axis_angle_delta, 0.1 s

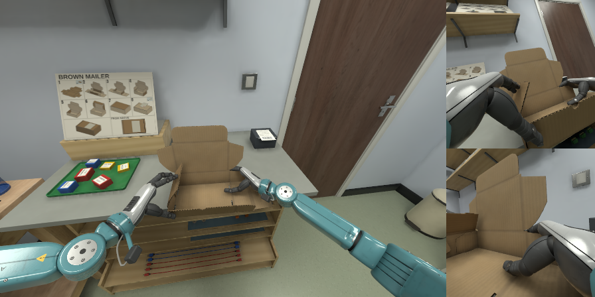R 581 -78 901, 16 85 -50, 89 9 44, 53, tips 24 17 124, 21 84 125, 4 85 125. L 492 107 962, 48 -62 -62, -77 4 -64, 96, tips 15 14 123, 21 -107 124, 4 -107 125. Base. Head -7 34. Camera 167 -11 1350, 82 -11 -56, -13 -99 0

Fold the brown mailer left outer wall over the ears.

right position: -0.4 0.3 -1.2; rotation: -0.60 0.49 0.63 0.6; gripper: 6.3; thumb: -0.9 -1.1 0.0; index: 0.0 -0.2 0.0; middle: 0.0 0.0 0.0
left position: 1.1 -1.7 -0.4; rotation: 0.81 0.44 -0.39 17.4; thumb: 0.1 -0.1 0.0; index: 0.1 -0.1 0.0; middle: 0.0 0.0 0.0
base: 0.0 0.0 0.0
